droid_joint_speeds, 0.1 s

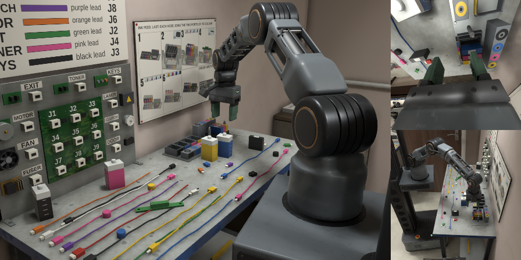R joints 48 50 67 0 63 51, 444 -433 955, 0 0 -100, 99 -16 0, 56. Torso joints 530. Base. Camera 4 690 1301, 42 -85 -32, -90 -44 0

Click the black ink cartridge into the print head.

[0.20, -0.46, 0.70, 0.01, -0.26, -0.28, 0.40, 0.000, 0.000, 0.000, 0.00]
